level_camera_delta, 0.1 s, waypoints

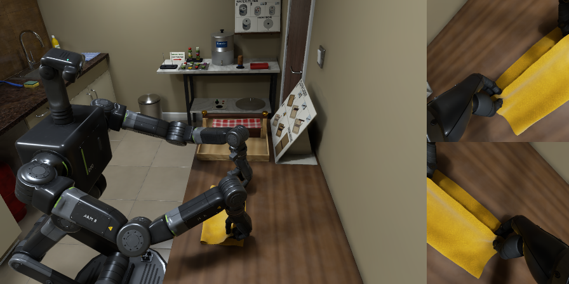R 19 794 672, -52 85 8, 85 52 3, 0, tips 16 46 121, 23 56 125, 6 54 124, -10 43 56, -22 42 51. L 47 793 909, -52 85 4, -82 -52 24, 0, tips 15 -46 121, 24 -56 125, 5 -55 124, -10 -43 56, -22 -42 51. Base. Camera 833, -2 54 84, 100 4 0

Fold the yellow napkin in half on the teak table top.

R500499500500500500500t500507497i499493497m500495498r500500500l501499501 L500500500500500500500t501492497i499506497m501503498r500500500l500500500 B500500500
